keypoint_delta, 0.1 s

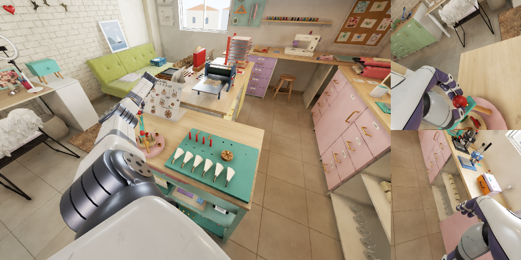R 446 297 104, 0 100 0, 93 0 38, 96, tips 15 -12 123, 21 106 124, 4 106 125, -13 107 122, -28 104 102. L -345 497 721, 0 100 -2, 100 0 7, 17, tips 14 -31 124, 24 -63 125, 6 -63 125, -10 -42 56, -22 -41 51. Head 51 42. Camera 719, 0 67 74, 100 0 0

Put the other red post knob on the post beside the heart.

R500500500 L496511499492499499522501501t501487496i499506498m499506497r500500500l500500500
